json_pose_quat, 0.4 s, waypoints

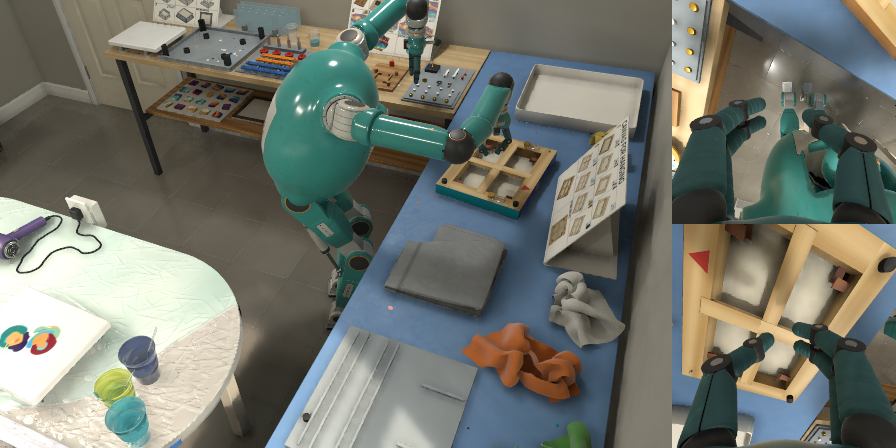R 519 -139 921, -1 0 -100, -99 10 1, 20, tips 0 -20 146, 12 17 146, -12 18 147. L 293 138 1052, 0 1 -100, -1 -100 -1, 40, tips 0 29 146, 12 -28 147, -12 -28 147. Base. Camera 124 -1698 2027, -6 74 -67, 100 2 -7
{"right": {"position": [0.519, -0.139, 0.921], "rotation": [0.002, 0.670, -0.742, -0.003], "gripper": 0.020, "thumb": [0.000, -0.020, 0.146], "index": [0.012, 0.017, 0.146], "middle": [-0.012, 0.018, 0.147]}, "left": {"position": [0.293, 0.138, 1.052], "rotation": [0.003, -1.000, 0.004, -0.002], "gripper": 0.040, "thumb": [0.000, 0.029, 0.146], "index": [0.012, -0.028, 0.147], "middle": [-0.012, -0.028, 0.147]}, "base": [0.000, 0.000, 0.000]}

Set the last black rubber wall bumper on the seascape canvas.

{"right": {"position": [0.515, -0.238, 0.930], "rotation": [0.005, 0.810, -0.587, -0.006]}, "left": {"position": [0.293, 0.137, 1.052]}}
